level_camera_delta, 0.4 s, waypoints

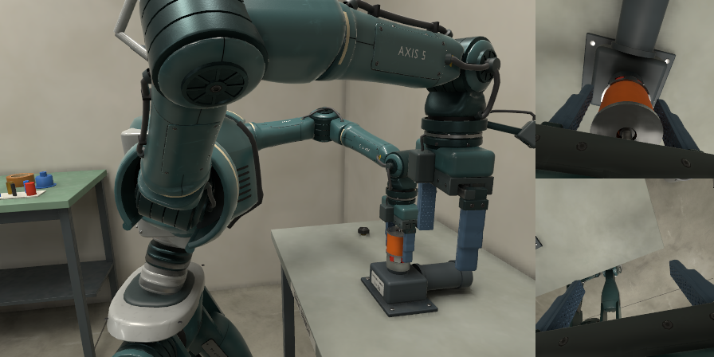R 216 200 452, 0 100 0, -2 0 -100, 110. L 300 400 849, 0 100 0, 14 0 -99, 78. Base. Camera 523, -1 25 97, 100 3 0

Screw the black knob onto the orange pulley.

L501408516 B500500500
